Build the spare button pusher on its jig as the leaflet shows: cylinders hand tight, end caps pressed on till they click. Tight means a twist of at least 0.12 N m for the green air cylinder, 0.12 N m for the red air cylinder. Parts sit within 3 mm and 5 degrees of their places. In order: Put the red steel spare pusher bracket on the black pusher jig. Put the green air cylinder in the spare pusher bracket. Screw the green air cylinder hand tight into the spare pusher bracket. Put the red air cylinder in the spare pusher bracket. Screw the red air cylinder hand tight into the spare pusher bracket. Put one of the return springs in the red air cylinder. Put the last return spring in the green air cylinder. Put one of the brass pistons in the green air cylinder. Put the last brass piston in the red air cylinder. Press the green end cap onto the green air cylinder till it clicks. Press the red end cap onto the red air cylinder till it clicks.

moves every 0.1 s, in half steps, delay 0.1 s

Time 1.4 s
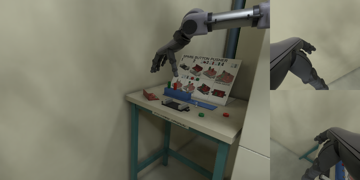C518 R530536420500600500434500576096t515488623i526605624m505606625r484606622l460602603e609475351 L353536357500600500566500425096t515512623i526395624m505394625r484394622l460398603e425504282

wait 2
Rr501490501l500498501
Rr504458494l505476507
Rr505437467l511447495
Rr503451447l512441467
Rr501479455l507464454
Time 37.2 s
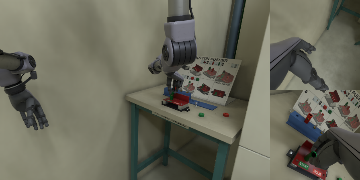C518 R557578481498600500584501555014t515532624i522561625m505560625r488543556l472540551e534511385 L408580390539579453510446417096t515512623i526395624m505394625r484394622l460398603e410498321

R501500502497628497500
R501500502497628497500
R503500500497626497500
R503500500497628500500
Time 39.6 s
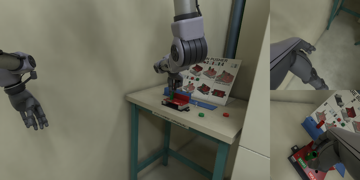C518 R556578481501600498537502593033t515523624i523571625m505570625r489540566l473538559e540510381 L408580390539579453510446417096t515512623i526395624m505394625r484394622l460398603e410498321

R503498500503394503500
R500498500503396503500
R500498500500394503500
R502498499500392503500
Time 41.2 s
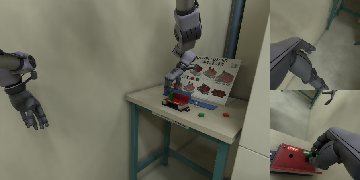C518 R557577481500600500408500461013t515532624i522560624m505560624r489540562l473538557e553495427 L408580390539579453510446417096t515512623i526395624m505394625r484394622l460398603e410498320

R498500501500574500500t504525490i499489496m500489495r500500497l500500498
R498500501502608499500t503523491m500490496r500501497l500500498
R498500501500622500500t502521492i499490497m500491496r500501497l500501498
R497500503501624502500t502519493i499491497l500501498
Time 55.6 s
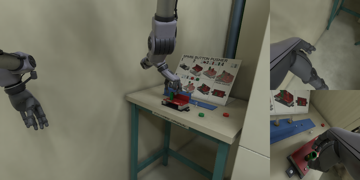C518 R556578482499600499594501466033t515523624i523571625m505570625r489540564l473538558e525506415 L408580390539579453510446417096t515512623i526395624m505394625r484394622l460398603e410498321

R499500498502380499500r500500501
R499500498502378499500r500500501
R499500498503378500500
R499498498503380500500
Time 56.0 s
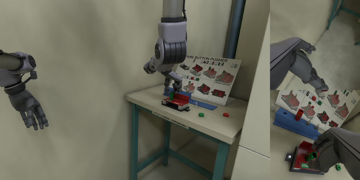C518 R556578482500600499588501547033t515523624i523571625m505571625r489540566l473538559e529512393 L408580390539579453510446417096t515512623i526395624m505394625r484394622l460398603e410498321

R500498497503378500500
R500498497501382502500
R502498499501390502500
R501498502501394502500
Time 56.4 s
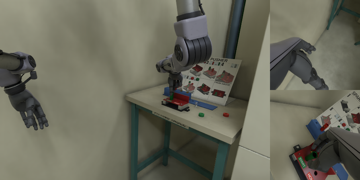C518 R556578481501600498524501597033t515523624i523571625m505571625r489540566l473538559e543510380 L408580390539579453510446417096t515512623i526395624m505394625r484394622l460398603e410498321

R501498502503396503500
R501498502501396504500
R502498499500394503500
R501496502500390503500t500501500
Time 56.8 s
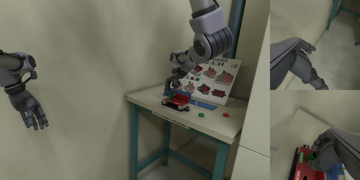C518 R556579481501600499452501588033t515523624i523571625m505571625r489540566l473538559e559504383 L408580390539579453510446417096t515512623i526395624m505394625r484394622l460398603e410498320

R501496502500386503500t500505500i500496500m500496500
R501496502500382503500t500508500i499493500m500493500
R501496502500382503500i499493500
R500496500497384503500t501509498i500496499m500496499r500500499l500500499
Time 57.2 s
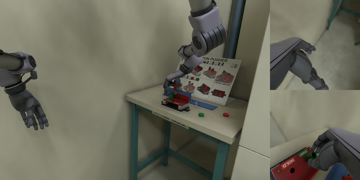C518 R556578481501600500404501528022t515528624i522565625m505565625r489540566l473538559e564500402 L408580390539579453510446417096t515512623i526395624m505394625r484394622l460398603e410498320

R498494501497420503500t502522492i499491497m500491496r500500497l500500498
R496496501497464503500t504534484i499485494m500485493l500500497
Rt504537481i499484494m500486493r500500497
Rt504537481i499482493m500484493r500500497l500500498
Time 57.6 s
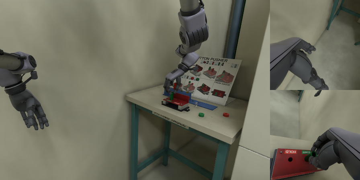C518 R557578481500600500402500482013t516533623i522561624m505561623r489540563l473538557e557497420 L408580390539579453510446417096t515512623i526395624m505394625r484394622l460398603e410498321

R496500501500506500500l500500498
R496500501500546500500t504535483i499484494m500485493r500500497l500500498
R496502501500592497500t504532485i499486495m500487494l500501498
R496502501500620500500t503528488i499489496m500490495r500501497l500501498
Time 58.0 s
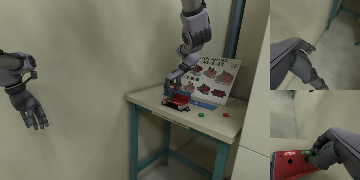C518 R557578481501600500400501502012t515533623i522560624m505560624r489540560l473538554e558497417 L408580391539579453510446417096t515512623i526395624m505394625r484394622l460398603e410498320

R496500501501624502500t503525490i499490497m500491496l500501498
R494500502501624502500t502522491i499492497m500492497r500501498l500501498
R494502502503616500500t502520492m500493497r500501498
R495502504503610500500t502519493i499493497r500501499l500501499
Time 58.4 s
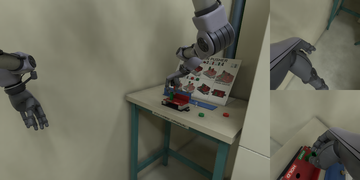C518 R556578481500600498436502577013t515533623i522560624m505561624r488541557l472539552e565501392 L408580390539579453510446417096t515512623i526395624m505394625r484394622l460398603e410498321

R495500504503608500500t502520493r500501499
R498500504502608499500t503524490i499491497m500491496
R498502504503608497500t504527489i499490497m500489496r500501500
R500502506502612496500t504528488i499489496m500488495
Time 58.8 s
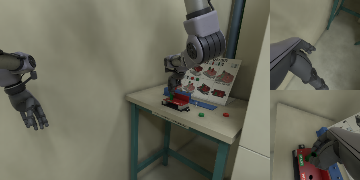C518 R556578481499600498506502600013t515533623i522560624m505561624r488543556l472540551e552507380 L408580390539579453510446417096t515512623i526395624m505394625r484394622l460398603e410498321

R498502504500614497500t504529488i499488496m500487495
R498502504500622497500t503523491i499490497m500489496
R500502503500626497500t501509497i500496499m500496498
R501502502500624497500t500499500i500501500m500500499
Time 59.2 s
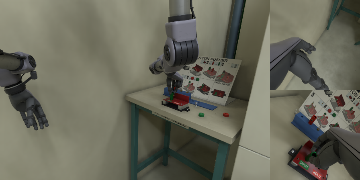C518 R556578482499600499577501564013t514533623i522560624m505562624r488543556l472540551e535511384 L408580390539579453510446417096t515512623i526395624m505394625r484394622l460398603e410498321

R501502502500586497500m500501500
R500500500499538498500t501500500i500501500
Rt501500500i500501500m500501500
R499502498499494498500t501498500i500503500m500502500
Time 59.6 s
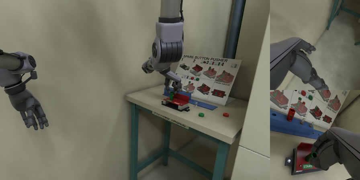C518 R556578482500600500598500519017t514531624i522562624m505564624r488543556l472540551e527511397 L408580390539579453510446417096t515512623i526395624m505394625r484394622l460398603e410498321

R499502498500454500500t500493500i501507500m500506500r500499502l500499502
R499502498500410500500t500492501i501508501m500506501r500499505l500499504
R502500496500384500500t500495501i500505501r500499505l500499504
R500498500500380500500r500499505l500499505
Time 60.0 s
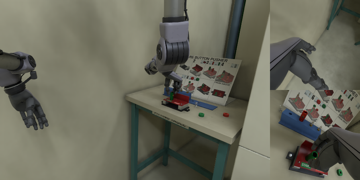C518 R556579482500600499582500557030t515524624i522569625m505570625r488542559l473539554e530512390 L408580390539579453510446417096t515512623i526395624m505394625r484394622l460398603e410498321

R500498500501382502500r500499505l500499504
R500498500501386502500r500498504l500499503
R502496499503394503500
R500496500503394503500
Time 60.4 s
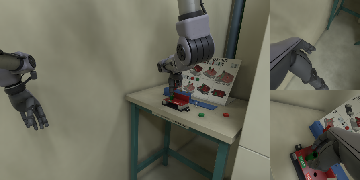C518 R556579481501600498516501599032t515524625i523570625m505570625r489540565l473538559e545509380 L408580390539579453510446417096t515512623i526395624m505394625r484394622l460398603e410498321

R503496500501390502500i500501500l500500501
R501498502500390503500
R501496502500392503500
R500496500500388503500
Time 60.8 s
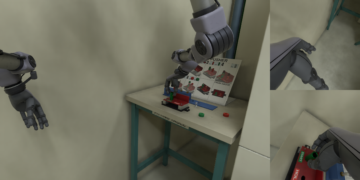C518 R556579481501600499444501583032t515524625i523571625m505570625r489540566l473538560e561503386 L408580390539579453510446417096t515512623i526395624m505394625r484394622l460398603e410498320

R500498500500378503500
R500496503498378504500
R500496503498386504500
R498494501498424504500
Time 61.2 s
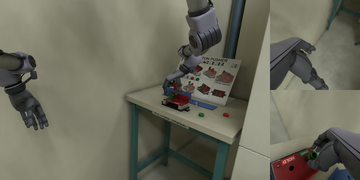C518 R556579481501600501401501513032t515524625i523571625m505570625r489540566l473538560e562499406 L408580390539579453510446417096t515512623i526395624m505394625r484394622l460398603e410498320

R497496500497468503500
hold
R500500500
Rt500499500i500501500m500501500
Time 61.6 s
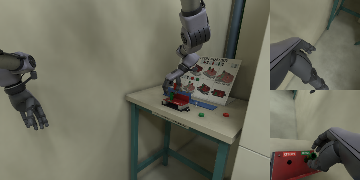C518 R556578481499600500400499490032t515524625i523571625m505570625r489540566l473538560e557497418 L408580390539579453510446417096t515512623i526395624m505394625r484394622l460398603e410498321

R502506499499500498500
R503512497
R503514497t500499500
R503510497502500499500t500503500i500498500m500499500
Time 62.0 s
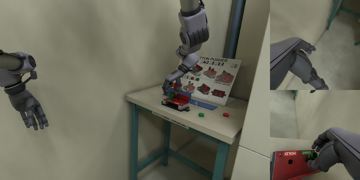C518 R556580481500600499400500490034t515523625i523572625m505571625r489540566l473538560e557497419 L408580390539579453510446417096t515512623i526395624m505394625r484394622l460398603e410498320

Rt500506500i500495500m500495500
hold
Rt500505500i500495500m500495500
Rt500505500i500495500m500495500
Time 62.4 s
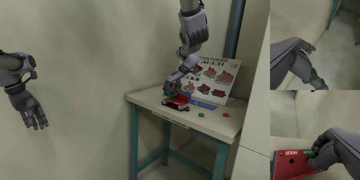C518 R556581480500600500400500490024t515528625i522567625m505567625r489540566l473538560e557497419 L408580390539579453510446417096t515512623i526395624m505394625r484394622l460398603e410498320

Rt500505500i500495500m500495500
Rt500499500i500495500m500495500
Ri500495500m500495500
R500500500500506500500i500495500m500501500
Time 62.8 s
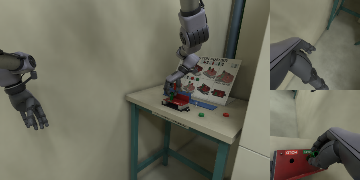C518 R556581480500600500400500490018t515529625i522561625m505562626r489540566l473538560e557497419 L408580390539579453510446417096t515512623i526395624m505394625r484394622l460398603e410498320

R500502500500538500500i499495500m500501500
R500502500500574500500t500503500i500498500m500499500
R499500498500594500500t501517495i499493497m500491497r500500499l500500499
R497500500502598499500t503531488i499486494m500484493r500500497l500500497
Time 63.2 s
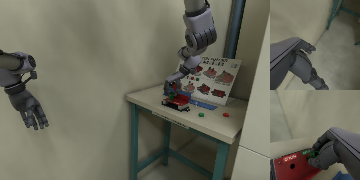C518 R556581480501600499403501524016t514529625i521558626m505562626r489540566l473538560e560499410 L408580390539579453510446417096t515512623i526395624m505394625r484394622l460398603e410498321

R498500501503598500500t506541478i498478489m500478488
R498500501503594500500t506540479m500478488r500500497l500500497
R498498504503574500500i498478490m500477488r500500497l500500498
R500498503503554500500m500477487l500500498
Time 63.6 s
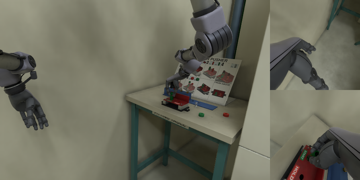C518 R556581480500600499439501579011t514533624i521556625m505561626r489540562l473538556e563502391 L408580390539579453510446417096t515512623i526395624m505394625r484394622l460398603e410498321

R501500504502542499500i498480491m500476487r500500497l500500498
R501500504502538499500t506533485i499484493m500480490l500501498
R501500504502536499500t506530487i499486494m500481491r500501497l500501498
R503500503502538499500t507534484i499484493m500479489l500501498
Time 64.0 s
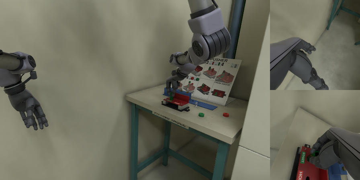C518 R555581481500600499465501594011t513533624i521555625m505561626r489540559l473538554e558505384 L408580390539579453510446417096t515512623i526395624m505394625r484394622l460398603e410498320

R501500502502538499500t507538480i499482491m500477487l500501498
R501500502502538499500t508540479i498481491m500476487r500501499
R503500503502540499500l500501499
R503500503499540498500t510539479r500502499
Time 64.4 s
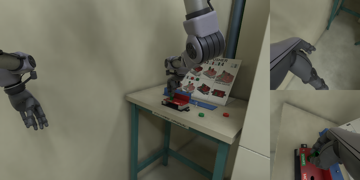C518 R555581481500600500491500600010t511533624i521555625m505562626r488541556l472540551e552507381 L408580390539579453510446417096t515512623i526395624m505394625r484394622l460398603e410498321

R503500503499538498500t512540479m500475486
R504500502500538497500
R504500502502528499500
R504500502500520500500
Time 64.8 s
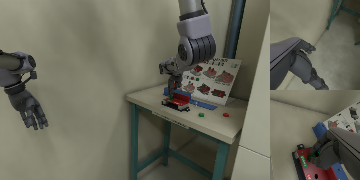C518 R555581481501600500518500598010t510533624i521554624m505562626r488543556l472540551e546509380 L407580390539579453510446417096t515512623i526395624m505394625r484394622l460398603e410498321

R504500502500516500500
R504500502499514498500t514540479i499484492
R504500502499512498500t515542478i499482492m500472485
R503500500500496500500
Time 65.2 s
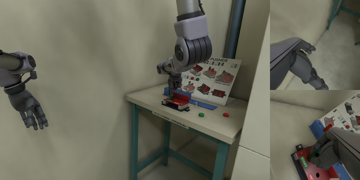C518 R555581482500600499527501596010t509533624i521554624m505562626r488543556l472540551e543510380 L408580390539579453510446417096t515512623i526395624m505394625r484394622l460398603e410498320

Rt516543477m500472484
hold
R502500499500502500500t517544477i498481491m500472484
hold
Rt511528489i499488495m500482491
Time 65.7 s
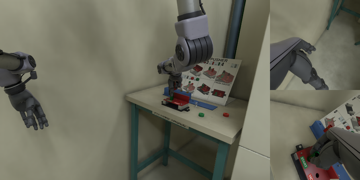C518 R555581482500600500525500597010t510533624i521554625m505562627r488543556l472540551e544510380 L408580390539579453510446417096t515512623i526395624m505394625r484394622l460398603e410498320

Rt502505499i500498499m500496499
Rt500499500i500500499m500501500
Ri500501500
Rt501500500
Rt501500500i500501500m500500499
Rt501497499i500504499m500503499
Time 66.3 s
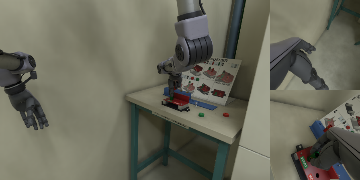C518 R555581482500600500525500597015t509530624i521556625m505564627r488543556l472540551e544510380 L408580390539579453510446417096t515512623i526395624m505394625r484394622l460398603e410498320

Rt504494500i501511500m500506499r500498504l500499503
Rt506492500i501515500m500507499r500497506l500499504
Rt505496500m500503499r500497507l500499504
Rt502500500i500504500r500499506l500499505
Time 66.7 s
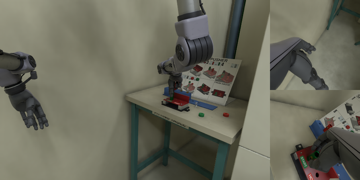C518 R555581481500600500525500597031t513523624i522569625m505570626r489540560l473539554e544510380 L408580390539579453510446417096t515512623i526395624m505394625r484394622l460398603e410498320

Ri500499500m500499500
Rm500499500l500499503
Rr500500501
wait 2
R500476500t501496500i500504500m500504500
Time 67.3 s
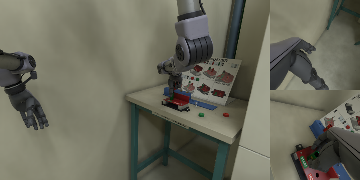C518 R555581481500600500525500597030t514524624i522569625m505569625r489540566l473538559e544510380 L408580390539579453510446417096t515512623i526395624m505394625r484394622l460398603e410498320

R501452504
R511438525500494500500
R521440550500486500500
R529456578500482500500
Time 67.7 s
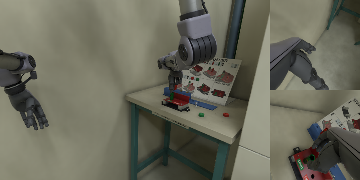C518 R556573483500600500524500597038t515521624i523573625m505573625r489540566l473538559e547509380 L408580390539579453510446417096t515512623i526395624m505394625r484394622l460398603e410498320

R534474594500482500500
R535488598500482500500
R537490594500484500500
R540490594500484500500
